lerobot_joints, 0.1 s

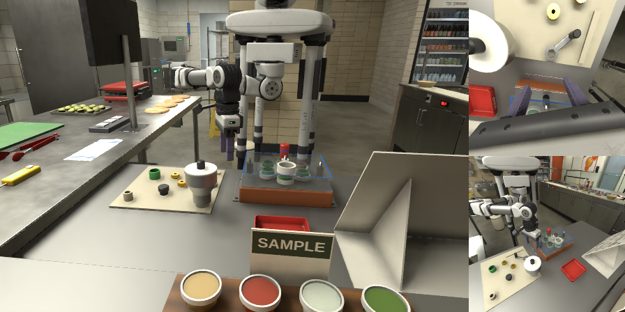R joints 54 95 -81 111 -82 96 -70, 701 12 120, 0 -1 -100, -79 -61 0, 64. Torso joints 639. Base. Camera 1449 338 418, -87 -35 -36, -38 93 1
{"j1.pos": 53.9, "j2.pos": 95.3, "j3.pos": -81.5, "j4.pos": 110.6, "j5.pos": -82.3, "j6.pos": 96.3, "j7.pos": -70.3, "grip.pos": 58, "t1.pos": 639.1, "forward.pos": 0.0, "left.pos": 0.0, "turn_left.pos": 0.0}

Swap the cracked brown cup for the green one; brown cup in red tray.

{"j1.pos": 47.1, "j2.pos": 97.2, "j3.pos": -80.9, "j4.pos": 109.2, "j5.pos": -80.1, "j6.pos": 96.0, "j7.pos": -57.1, "grip.pos": 58, "t1.pos": 639.1, "forward.pos": 0.0, "left.pos": 0.0, "turn_left.pos": 0.0}
